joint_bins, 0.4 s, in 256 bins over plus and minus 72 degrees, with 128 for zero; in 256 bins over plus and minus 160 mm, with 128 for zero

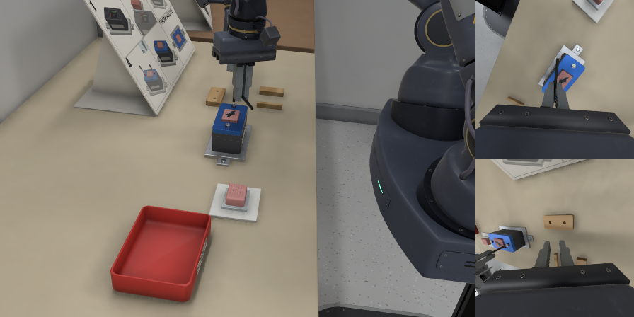R joints 21 35 -1 88 6 58 -24, 487 -299 78, 0 42 -91, 0 -91 -42, 18. L joints -62 60 -38 81 18 60 144, 446 -97 107, 1 1 -100, 88 48 1, 4. Torso joints 537. Base. Camera 376 770 521, 6 -84 -54, -99 -12 6

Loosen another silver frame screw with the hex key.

128 128 128 128 128 128 128 42 133 125 134 127 120 127 102 0 128 128 128 128
